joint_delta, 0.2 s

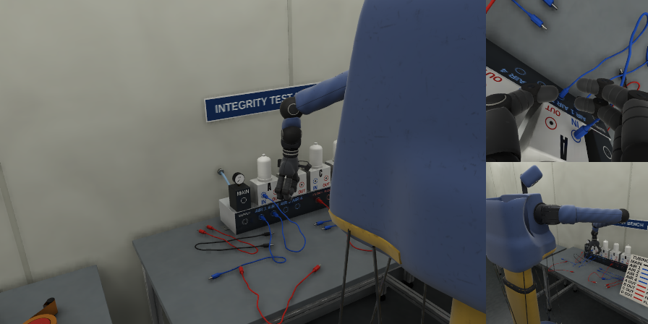R joints 83 41 -107 100 -66 -11 32, 749 -226 142, 6 4 -100, -44 90 0, 24, tips 0 -24 158, 15 22 160, -15 22 160. Torso joints 934. Base. Camera -361 719 799, 79 -52 -32, -57 -82 -6

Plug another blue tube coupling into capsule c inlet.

R502553461523560502262499t500500500i500500500m500500500 T497 B500500500
